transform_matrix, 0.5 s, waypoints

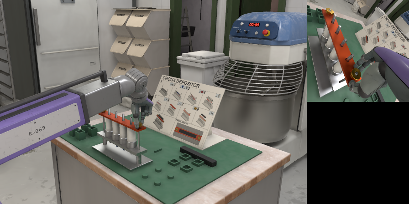R 715 118 1097, -2 0 -100, 79 61 -1, 34, tips 15 23 121, 23 72 123, 6 73 123, -8 28 69, -17 30 60. Base. Camera -36 -784 1550, 65 70 -30, 74 -68 0
matrix: -0.611 0.791 -0.016 0.715 0.791 0.611 0.003 0.118 0.012 -0.011 -1.000 1.097; gripper: 0.034; thumb: 0.015 0.023 0.121; index: 0.023 0.072 0.123; middle: 0.006 0.073 0.123; ring: -0.008 0.028 0.069; little: -0.017 0.030 0.060
base: 0.000 0.000 0.000

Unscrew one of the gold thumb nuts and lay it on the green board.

matrix: 0.489 0.872 -0.004 0.715 0.872 -0.489 0.002 0.120 0.000 -0.005 -1.000 1.098; gripper: 0.035; index: 0.023 0.073 0.123; ring: -0.009 0.031 0.077; little: -0.018 0.032 0.068
